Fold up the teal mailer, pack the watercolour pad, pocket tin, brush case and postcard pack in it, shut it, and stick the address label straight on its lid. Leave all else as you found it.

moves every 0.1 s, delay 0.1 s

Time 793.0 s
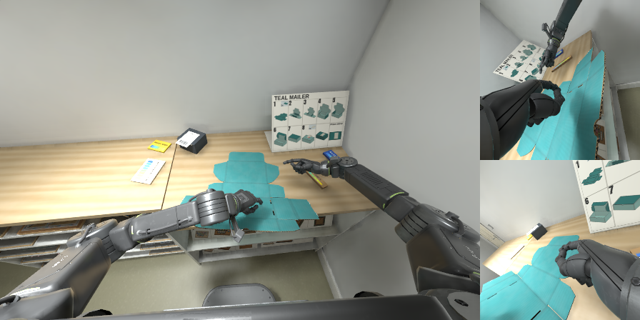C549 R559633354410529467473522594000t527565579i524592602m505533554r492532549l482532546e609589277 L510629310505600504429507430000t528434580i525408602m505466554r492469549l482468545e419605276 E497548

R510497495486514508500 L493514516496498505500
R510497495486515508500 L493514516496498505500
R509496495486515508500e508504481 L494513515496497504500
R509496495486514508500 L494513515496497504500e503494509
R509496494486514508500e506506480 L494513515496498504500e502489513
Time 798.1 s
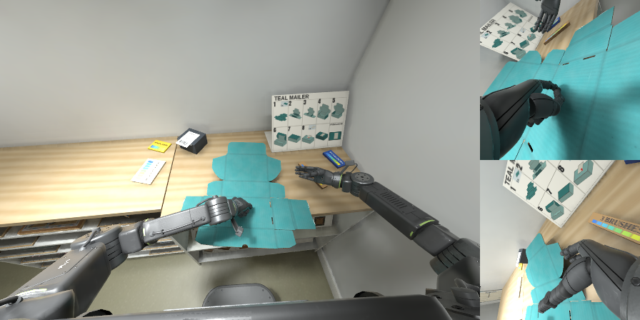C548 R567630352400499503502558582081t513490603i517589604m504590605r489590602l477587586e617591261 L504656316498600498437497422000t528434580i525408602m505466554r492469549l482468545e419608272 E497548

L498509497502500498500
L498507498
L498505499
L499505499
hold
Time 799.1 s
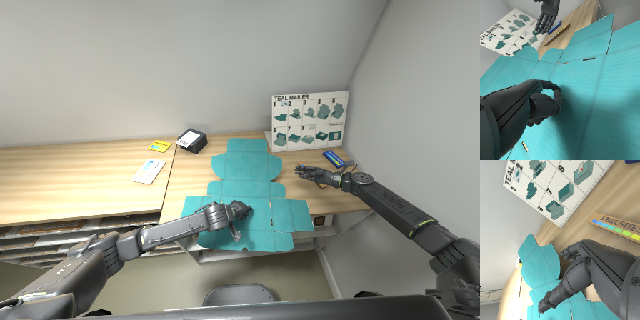C548 R567630353400499503502559581081t513490603i517589604m504590605r489590602l477587586e617591262 L504659316501600501437502422000t528434580i525406601m505466554r492469549l482468545e418609270 E497548

R494512520492500500500 L500504498500496500500
R492517527489500500500 L500505498501494500500
R491519532487500499500 L501505497501494500500i499503501
R489520532486501499500 L501505497502493500500
R485515526489501499500 L501505497502493499500
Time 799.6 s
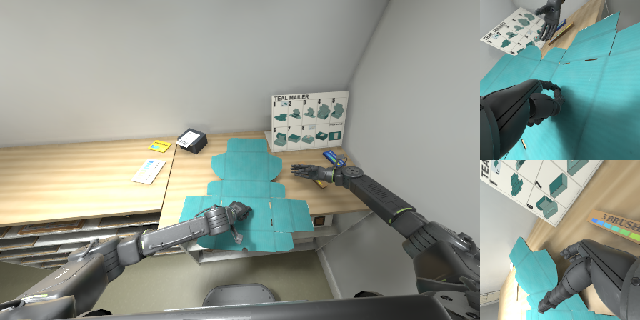C548 R565637363400499503502569572081t513490603i517589604m504590605r489590602l477587586e608594274 L505660315503600504443506418000t528434580i524407602m505466554r492469549l482468545e419611267 E497548

R481510518492501499500 L501505497502493499500
R477504510 L501505497501493499500
R474501505 L501505497501493500500e506506495
R472499502 L501505497502493500500
R472499500 L501505497502493500500
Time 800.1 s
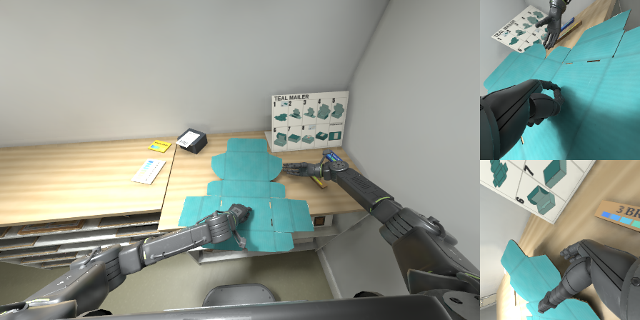C548 R556639368400500504503574567081t513490603i517589604m504590605r489590602l477587586e603595280 L505660314506599509450510414000t528434580i525407602m505466554r492469549l482468545e420614264 E497548

R472499499 L501505497502493500500i498504501
R473499498 L501505497502493500500
R476499498 L501504498501493500500
R480499498 L500504498i498505502
R487499499 L500503498500496501500
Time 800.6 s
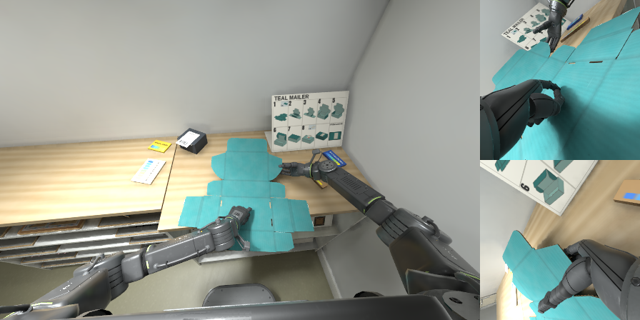C548 R545639368400500504503574567081t513490603i517589604m504590605r489590602l477587586e601597280 L506661313506599513458515410000t528434580i525407601m505466554r492469549l482468545e422617260 E497548

hold
L499503499
Li498506502
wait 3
Li497506503
hold
R500500500
hold
Li498505502
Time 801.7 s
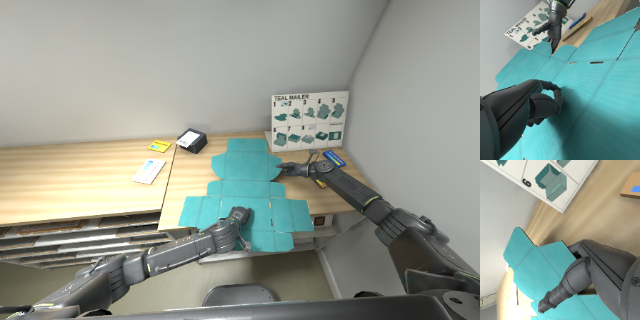C548 R544639368400500504503574567081t513490603i517589604m504590605r489590602l477587586e601597280 L506661313506599514460516410000t528434580i524407602m505466554r492469549l482468545e423617259 E497548

hold
hold
R497496498 Li498505501
R495492495
R494487492502499500500
R494482488504499500500 Li498507502
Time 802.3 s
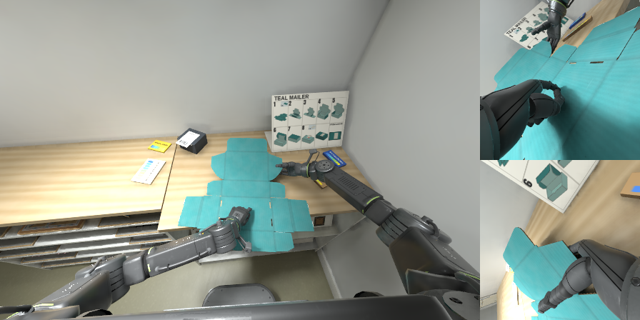C548 R543637366400500504503573568081t513490603i517589604m504590605r489590602l477587586e602596279 L506661313506599514460515410000t528434580i524407601m505466554r492469549l482468545e423617259 E497548

R495480486508499500500
R497479484511499500500
R499479482513500500500i501500500 Li498507503
R499481481514500500500 Li498508503
R499483480514500500500
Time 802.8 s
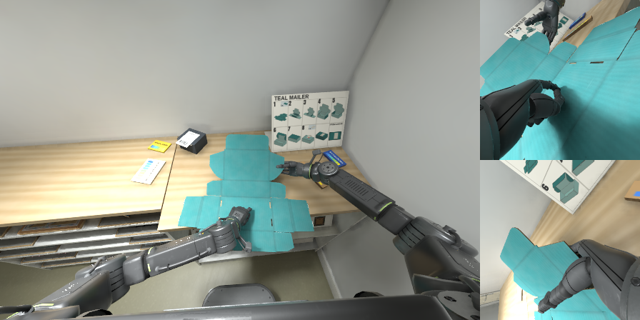C548 R542630361400500504503564577081t513490603i518589604m504590605r489590602l477587586e609595272 L506661313506599514460515410000t528434580i524407602m505466554r492469549l482468545e423617259 E497548

R499484480514500500500
R498486479514499499500e510501479
R498487478514499499500
R497488477514500500500
R498488476514500500500
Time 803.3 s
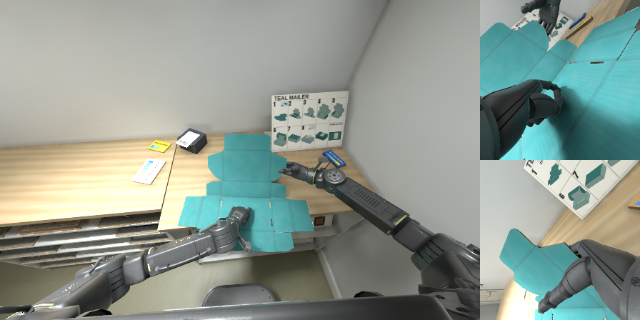C548 R542624353400500503503547588081t513489603i518589604m504590605r489590602l477587586e613596263 L506661313506599514460515410000t528434580i524407602m505466554r492469549l482468545e423617259 E497548

R498490475514500500500i499501500
R498492475513500500500
R498494478511500500500
R498496483509500500500
R498497489506499500500 Li498508503
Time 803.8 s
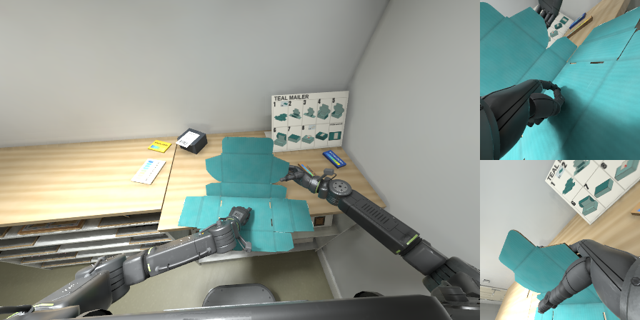C548 R542621344400500504504532595081t513489603i517590604m504590605r489590602l477587586e614599253 L506661313506599514460515410000t528434580i524407602m505466554r492469549l482468545e423617259 E497548

hold
Ri500499500
hold
L498503499498500501500
hold
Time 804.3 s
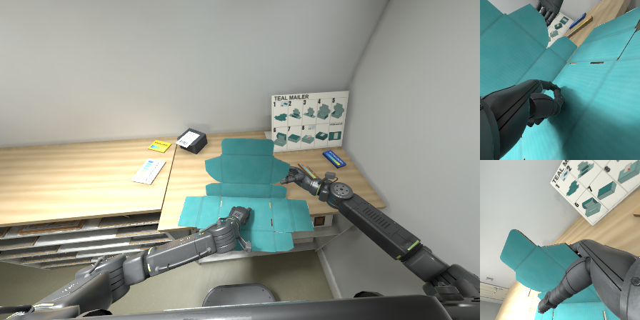C548 R542621343400500503503529596081t513489603i517589604m504590605r489590602l477587586e613600251 L506661313506599514460515410000t528434580i524407602m505466554r492469549l482468545e423617259 E497548

Ri501499501
hold
R499499496501500500500
R499499492503500500500 Li499508502
R498498487505501500500
R498497481508501499500i500499500
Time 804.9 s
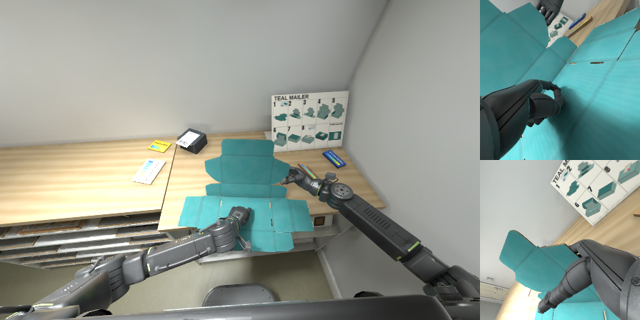C548 R542621341400499503503527596081t513489603i518589604m504590605r489590602l477587586e613601249 L506661313506599514459515410000t528434580i524408602m505466554r492469549l482468545e423617259 E497548

R497497477509500499500 Li498508502
R497498474510500499500
R498499474511500500500e491511472
R498500473511500500500 Li498509502
R498501474511500500500i500499500 Li498508503
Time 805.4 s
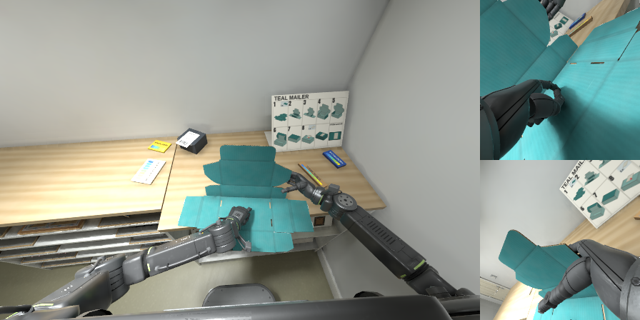C548 R542620332400500503503515599081t513489603i518588604m504590605r489590602l477588586e611605238 L506661313506599514460515410000t528434580i524408602m505466554r492469549l482468545e423617260 E497548

R498503474511500500500i499500500
R498504474511500500500i500501500
R498505474511500500500 L499504499
R498506474510500500500 Li498507502
R498507475510500500500
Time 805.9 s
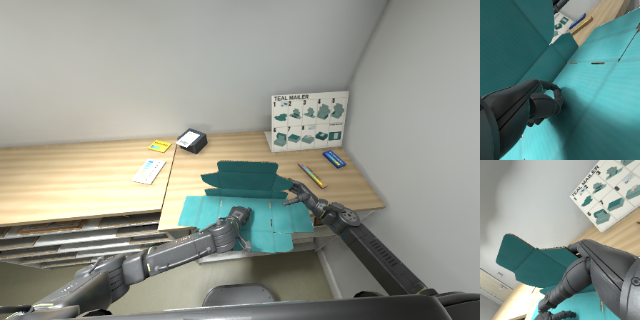C548 R541622322400500504504500600081t513489603i518589604m504590605r489590602l476588585e604610227 L506661314507599514460515410000t528434580i524409602m505466554r492469549l482468545e423617260 E497548

R498508475510500500500
R498510476510500499500 Li499506502
R498511476510500499500
R498512477511500500500
R498512480510499500500 Li499505502
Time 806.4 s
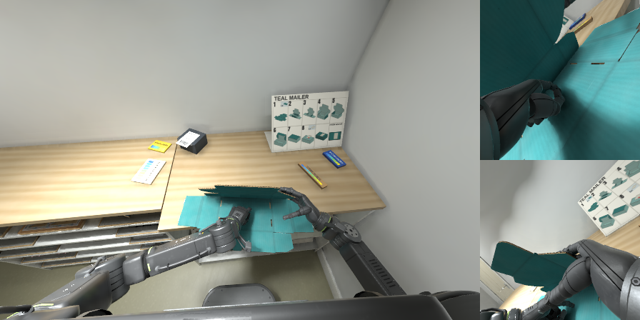C548 R541626313400500504504485599081t513489603i518589604m504590605r489590602l476588585e595614217 L507661314507599514460516410000t528434580i524409602m505466554r492469549l482468545e423617260 E497548

R498510484508499500500
R498507489505499500500
R498504493503500500500
hold
hold
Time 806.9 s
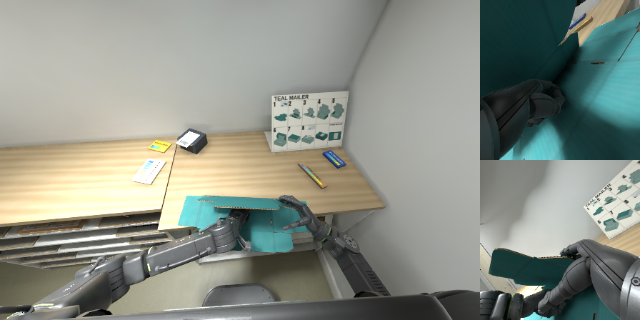C548 R541629308400500503503476597081t513489603i518589604m504590605r489590602l476588585e590615214 L506661314506599514460516410000t528434580i524408602m505466554r492469549l482468545e423617260 E497548

Rl500499501 Li499505502
hold
R499499501
R500497504498500500500
R500495509495500500500l501499501e512497507 Li499505501
R500491515492500500500
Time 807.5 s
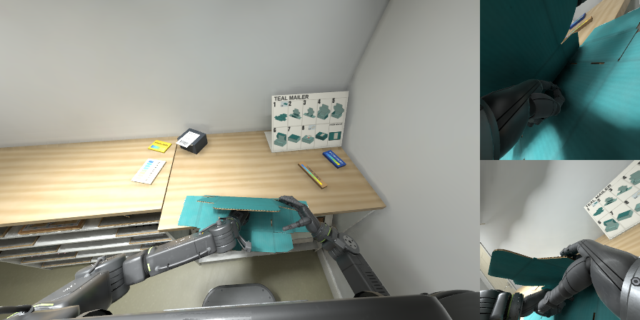C548 R541628309400500503503478597081t513489603i518589604m504590605r489590602l476588586e592615215 L507661314506599514460516410000t528434580i524408602m505466554r492469549l482468545e423617260 E497548

R499487521490500500500
R499485526488500501500
R500485528487500501500
R500487528487500501500
R501489529487500500500l499501500 Li499506502
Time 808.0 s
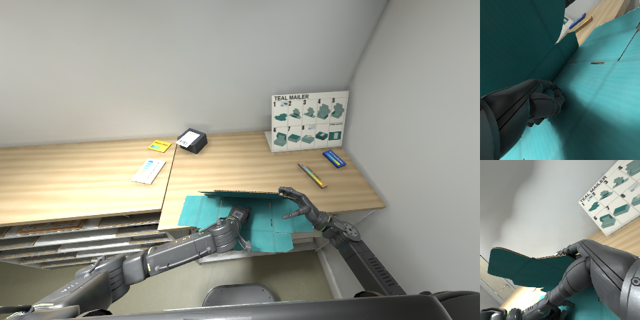C548 R541623319400500503503493600081t513489603i518589604m504590605r489590602l477587586e601612224 L507661314506599514460515410000t528434580i524408602m505466554r492469549l482468545e423617260 E497548

R501491529487501500500
R501493530487501500500
R501494530487501500500l499501500e523482536
R501496530486500500500 Li499506503
R501498530486500500500
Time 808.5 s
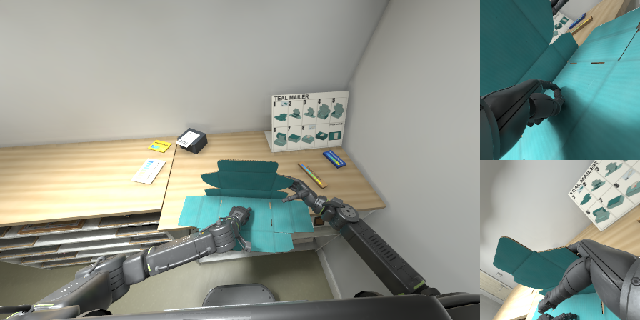C548 R541620329400500503503510599081t513489603i518589604m504590605r489590602l476588585e610606238 L507661314506599514460515410000t528434580i524408602m505466554r492469549l482468545e423617260 E497548

R501500530487500500500
R501501526489501500500 Li499505502
R501501521491501500500
Li499504501
hold
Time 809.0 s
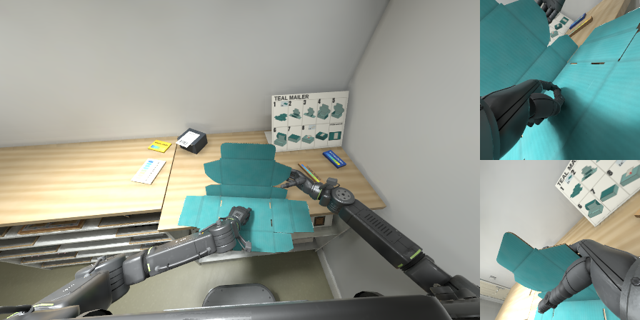C548 R542621340400499503503526597081t513489603i518589604m504590605r489590602l476587586e613601249 L507661314507599514460516410000t528434580i524408603m505466554r492469549l482468545e423617260 E497548

R500499502l500501499
hold
hold
R499500499
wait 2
R499500499
hold
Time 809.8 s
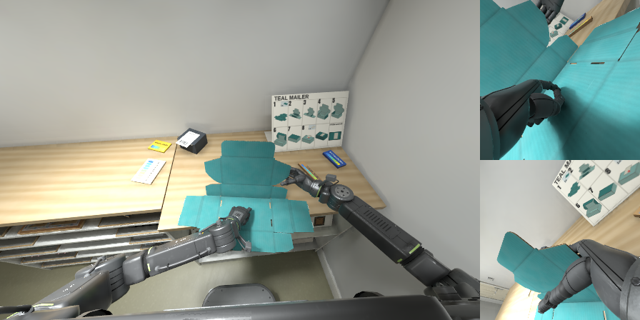C548 R542621341400500503503527596081t513489603i517589604m504590605r489590602l477585587e613601250 L506661314506599514460515410000t528434580i524408602m505466554r492469549l482468545e423617260 E497548

R499500499
Ri499500500
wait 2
L499495499
L498488499
L491484501498505502500
L482485504498510502500i500501500
Ri501500500 L473489506498515502500i501497499e466474515
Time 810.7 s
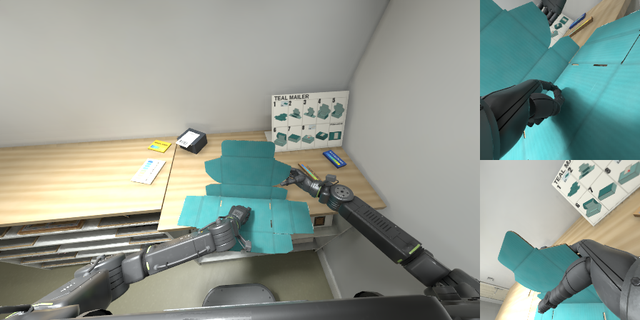C548 R542621341400500503503527596081t513489603i517589604m504590605r489590602l477585587e613601249 L504657313505599512456513411000t528434580i523412603m505466554r492469549l482468545e420615261 E497548

L468493507498518502500i501496499
L465495508498520502500
L465496509498520502500
L465496509498520502500
L465497509498520502500
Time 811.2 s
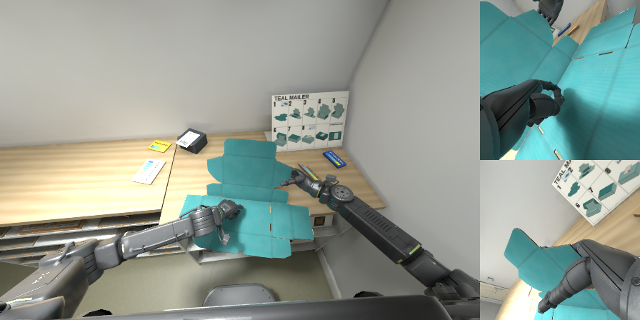C548 R542621341400500503503527596081t513489603i518589604m504590605r489590602l477585587e613601249 L493656316505600509436510424000t528434580i524408602m505466554r492469549l482468545e405602266 E497548

L464497509498520502500
L464497509498520502500
L465497509498520502500
L465497509498520502500
L465497510498520502500
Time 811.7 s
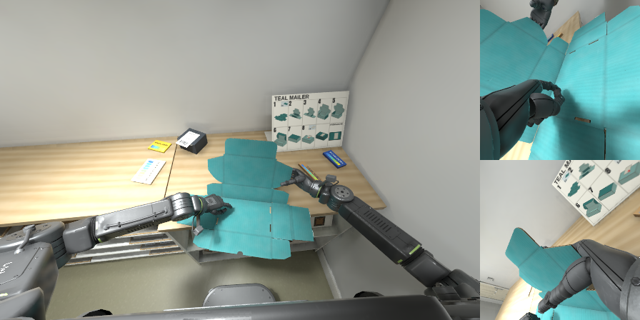C548 R542621341400500503503527596081t513489603i518589604m504590605r489590602l477585587e613601249 L479655320503600505417505445000t528434580i524408602m505466554r492469549l482468545e396587271 E497548

L465497510498520502500
L464497511498520502500
L464497510498520502500e495478508
L464497510498520502500
L464498509498519502500
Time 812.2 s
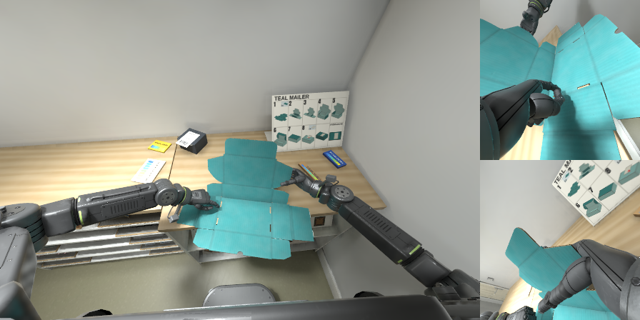C548 R542621341400500503503527596081t513489603i518589604m504590605r489590602l477585587e614601249 L465654324501600502405501470000t528434580i524408602m505466554r492469549l482468545e392576274 E497548

L466505506498515501500
L468512503
L477515500
L487513499
L496511498
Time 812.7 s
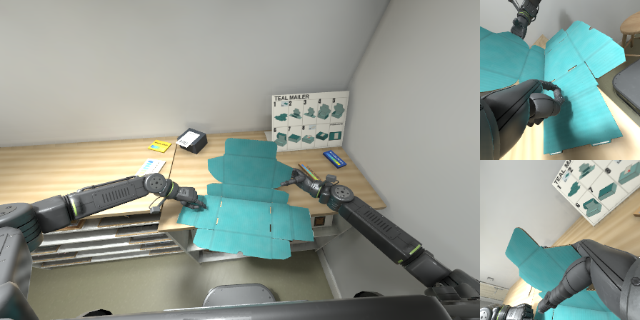C548 R542621340400500503503527596081t513489603i518589604m504590605r489590602l477585587e614601249 L452657326500600500401500486000t528434580i524408602m505466554r492469549l482468545e392578272 E497548

L500509498
L501507498
L501507498
L501507498i500501500
hold
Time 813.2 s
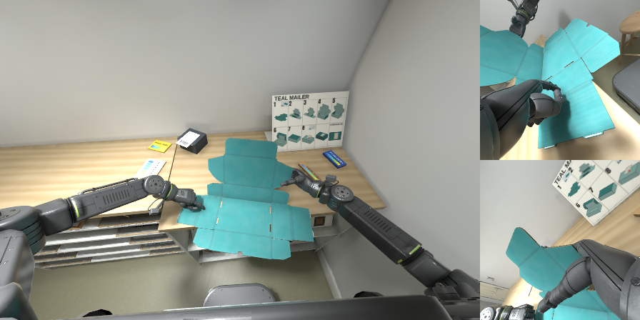C548 R542621341400500503503527596081t513489603i518589604m504590605r489590602l477585587e614601250 L452659326502600500401502486000t528434580i524407602m505466554r492469549l482468545e392579272 E497548

Li500501500
Ri499500500
Li500502500
hold
R501500500498501500500 Li501502501
R502501501496502500500 Li500505502
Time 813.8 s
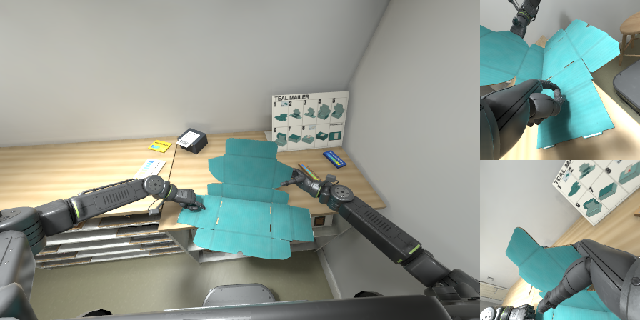C548 R542621341400500503503527596081t513489603i517589604m504590605r489590602l477585587e614601250 L452659326502600500401502486000t528434580i524407601m505466554r492469549l482468545e392579272 E497548

R504503503492504501500
R505505505489506501500i501500500 Li501503501
R506507507487507501500
R505507509487506501500 Li501503502
R505507510488504501500
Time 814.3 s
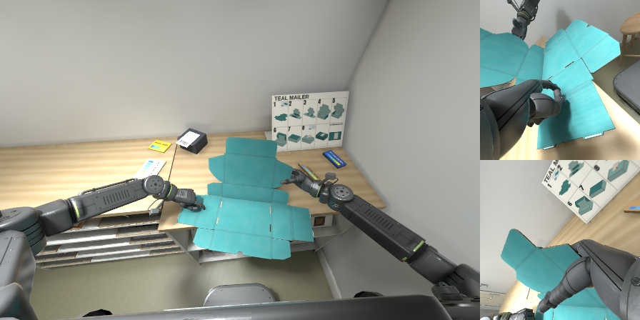C548 R544623343401500511510541591081t513489603i518589604m504590605r489590602l477585587e617596253 L452659326502600500401502485000t528434580i524407601m505466554r492469549l482468545e392579272 E497548

R504506512490502501500
R504505512492501501500
R503504510493501501500
R503503507
R502502504497500500500
